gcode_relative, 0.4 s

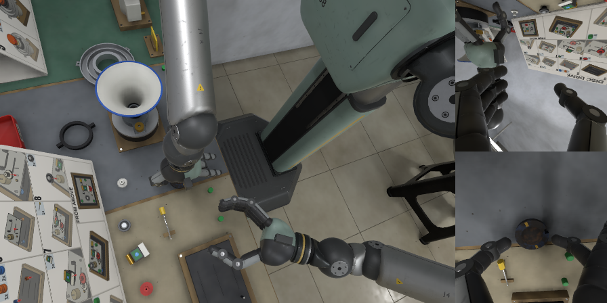R 460 120 26, -1 0 -100, -100 -2 1, 57, tips 0 -38 136, 23 102 130, 0 37 137, -23 101 131. L 429 282 176, 81 -57 -12, 57 82 3, 71, tips 0 45 145, 23 -43 147, 0 -44 147, -23 -44 147. Base. Camera 550 296 766, -30 -26 -92, -92 35 20

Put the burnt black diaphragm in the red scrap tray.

T1 G91 G1 X-0.9 Y0.6 Z-14.4 A0.0 B0.0 C0.0 S58.1
T2 G91 G1 X0.0 Y0.0 Z0.0 A0.0 B0.0 C0.0 S71.5
